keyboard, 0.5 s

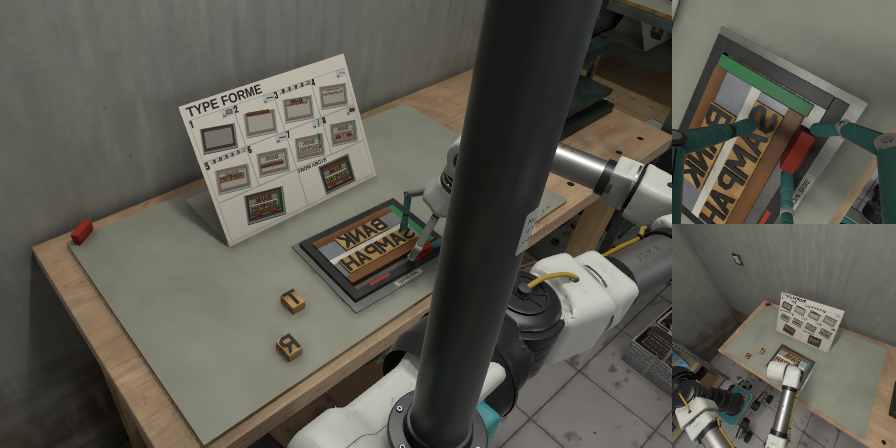R 212 804 845, -17 95 24, 56 30 -77, 66, tips 0 -41 200, 31 22 199, -31 22 199. Base. Camera 854, 4 67 74, 100 -5 0

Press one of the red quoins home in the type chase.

> r1 z5 index 5 -1 0 middle -4 -1 0
